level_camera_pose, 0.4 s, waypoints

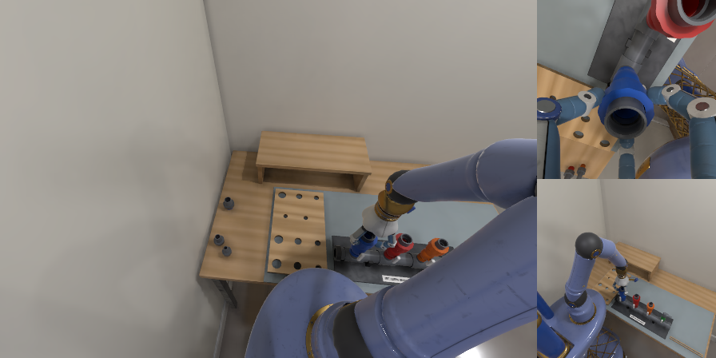R 291 651 291, 1 100 0, -16 0 -99, 51, tips 0 -34 146, 30 16 145, -28 17 145. Base. Camera 842, 0 79 62, 100 0 0
R573663323501600500484500401051t500500500i500500500m500500500 B500500500

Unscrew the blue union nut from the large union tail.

R573663323501600501506501400051t500499500i501500500m500501501
